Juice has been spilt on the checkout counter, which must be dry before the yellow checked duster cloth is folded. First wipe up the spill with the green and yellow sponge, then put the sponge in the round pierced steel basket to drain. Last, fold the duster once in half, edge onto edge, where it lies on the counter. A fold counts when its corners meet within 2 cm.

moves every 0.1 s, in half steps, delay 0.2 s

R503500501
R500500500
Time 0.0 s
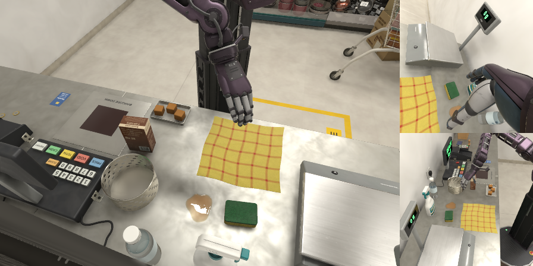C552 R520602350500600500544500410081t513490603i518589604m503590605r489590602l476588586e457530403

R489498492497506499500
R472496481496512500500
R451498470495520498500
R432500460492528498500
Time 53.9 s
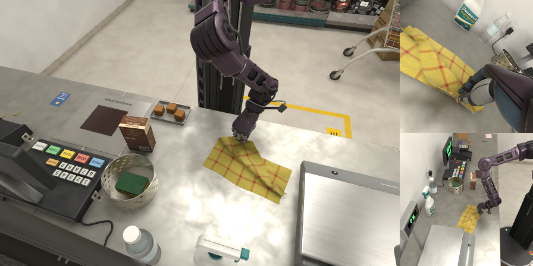C552 R533664369500600500429500430000t512532605i519543606m504542606r489539602l477540591e505571378

R472514465498538501500
R468518470498538501500
R464520472500538500500
R459520475500538500500
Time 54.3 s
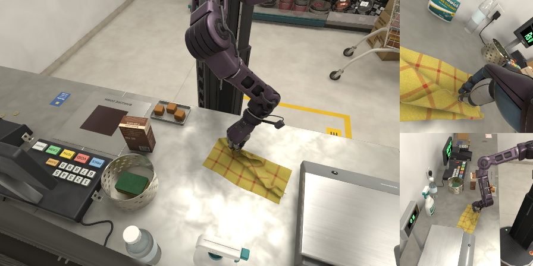C552 R527666360500600500412500453000t512532605i519543606m504542606r489539602l477540591e504574379

R458520477500536500500
R457516487500526500500
R456512499498514501500
R455508509498506501500e474496503
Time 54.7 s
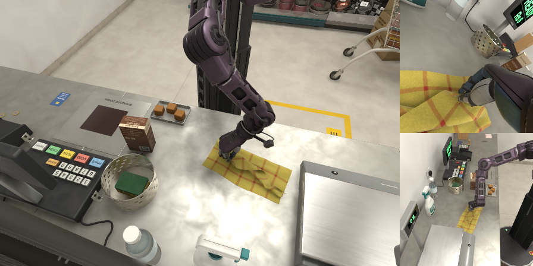C552 R518671355500600501402500479000t512532605i519543606m504542606r489539602l477540591e501578381

R455506513
R464504513
R472502511
R485500506
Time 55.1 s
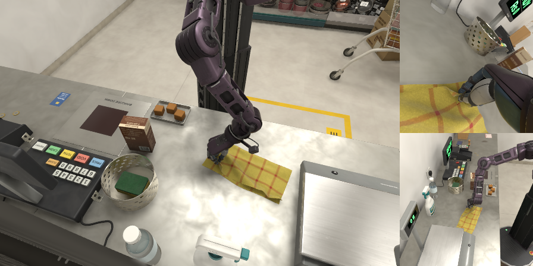C552 R508673356500600500401500483000t512532605i519543606m504542606r489539602l477540591e496577382

hold
R502500504
hold
hold
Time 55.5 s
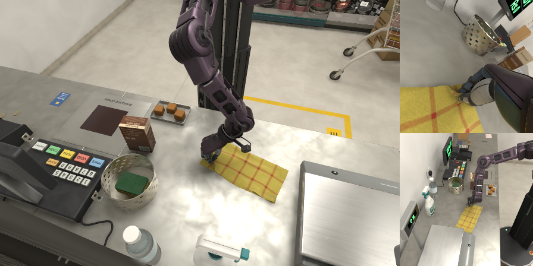C552 R506673357500600500401500483000t512532605i519543606m504542606r489539602l477540591e494577382

R501498502t501510496i499497498m500499498r500503500l499503501
Rt501501498i499504500m500505499r500508500l499509501
R500498500t501494499i499509500m500510499r499514501l500513501
Rt501493500i499509500m500509500r500510500l500510500
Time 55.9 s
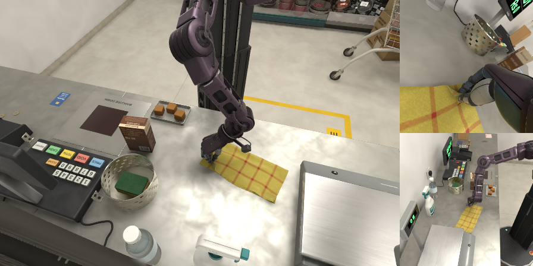C552 R506673357500600500401500483000t512533605i518544605m504544605r489542602l476543592e494577382

R501498502r501507500l500506499
Ri500502500l501503499
Rl501502500
hold
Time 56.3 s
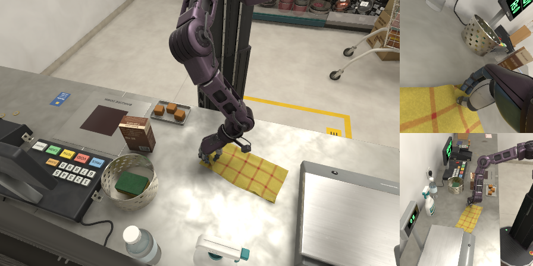C552 R505673357500600500401500483014t513526605i518553605m504553605r490553603l477555592e494577382

R501498502
R499496503
hold
R498494501
R496488500
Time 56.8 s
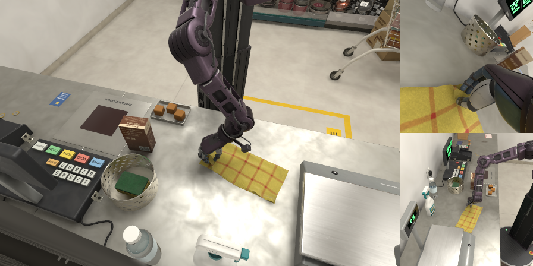C552 R505673357500600500401500483014t513526605i518552605m504553605r490553603l477555592e493577382

R494480501
R496462500
R498448501
R502452504
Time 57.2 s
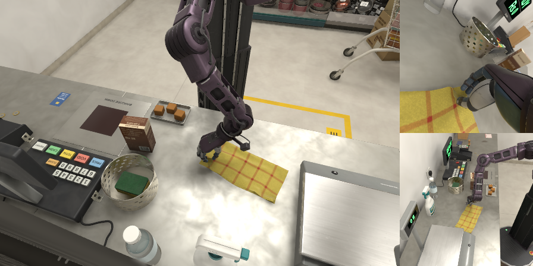C552 R504668357500600500401500483014t513526605i518552605m504553605r490553603l477555592e490573382

R505466504e491476496
R505482502
hold
hold
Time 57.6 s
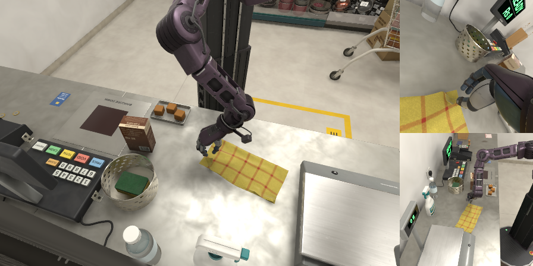C552 R504661357500600500401500483014t513526605i518552605m504553605r490553603l477555592e488568381

hold
R511502503
R523506505
R542516506
R551528506
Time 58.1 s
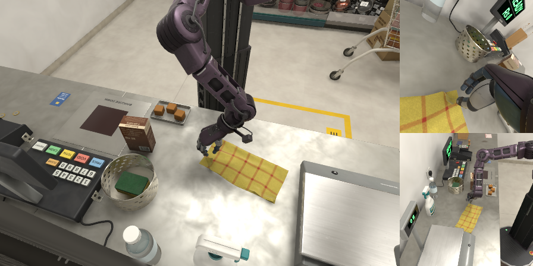C552 R506661357500600500401500483014t513526605i518552605m504553605r490553603l477555592e490569381

R542544506
R523550504
R498544501
R478528498
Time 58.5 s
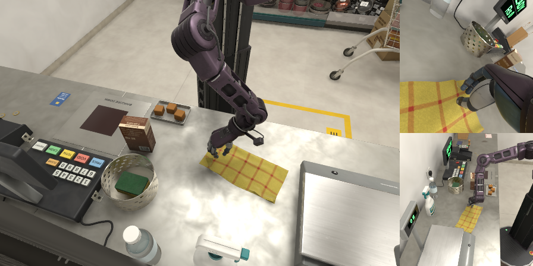C552 R515669358499600500401500483014t513526605i518552605m504553605r490553603l477555592e499576381

R466512496e486500503
R457504496e477494504
R454500495e471490505
R456498495
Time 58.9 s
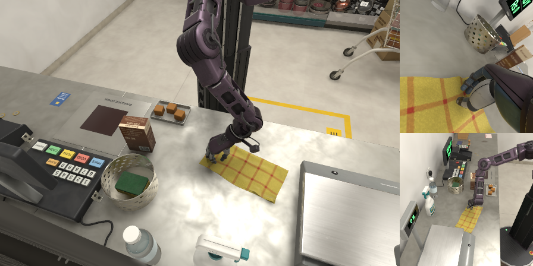C552 R509674357500600500401500483014t513526605i518552605m504553605r490553603l477555592e496578382

R458498494
R463500495500500500500
R474504498
R486504499
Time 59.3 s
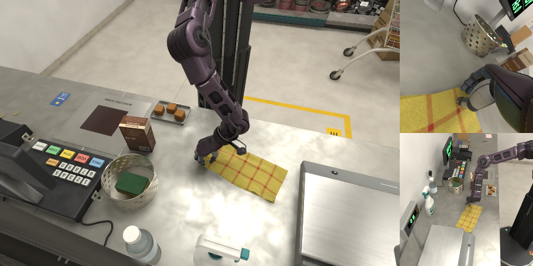C552 R499675355500600500401500483014t513526605i518552605m504553605r490553603l477555592e491577383

R496502500
hold
hold
R501488502
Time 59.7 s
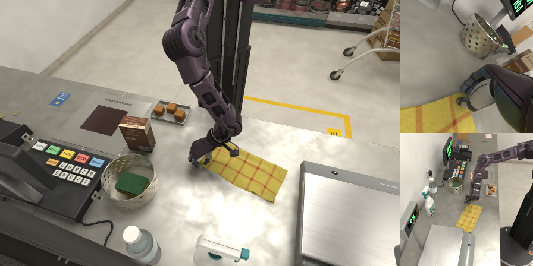C552 R497675355500600500401500483014t513526605i518552605m504553605r490553603l477555592e490577383

R503476501t499500500
R511462499500494500500
R522456495500486500500
R540466490497476499500e508476489
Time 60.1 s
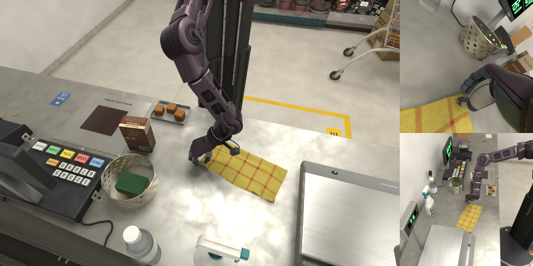C552 R498671354500600500402500481014t512526605i518552605m504553605r490553603l477555592e488574383

R552482487497470499500
R561488482497464499500
R561490482497462499500
R561490482496462500500
